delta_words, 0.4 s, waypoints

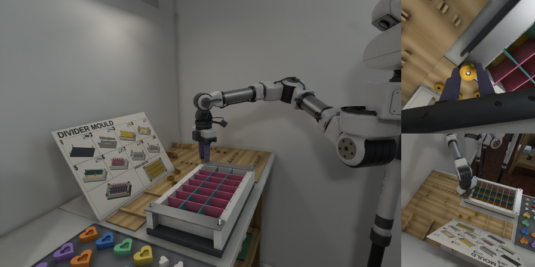R 7 305 835, 0 100 0, 51 0 -86, 27. Base. Camera 397, -1 24 97, 100 3 0

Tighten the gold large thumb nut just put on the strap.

R near 2 tipaway 0 open 11 B501500500
